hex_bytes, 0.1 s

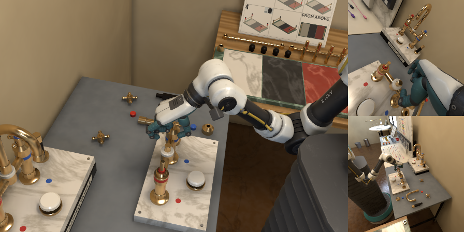R 47 743 696, 0 100 1, -99 0 -17, 30, tips 16 16 107, 16 78 108, 6 44 74, -10 40 66, -21 39 60. Base. Camera 938, 6 69 73, 100 -8 0

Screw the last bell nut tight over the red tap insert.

8157D87D880380176BB07800800800800800800800800800800800800800800800800800800
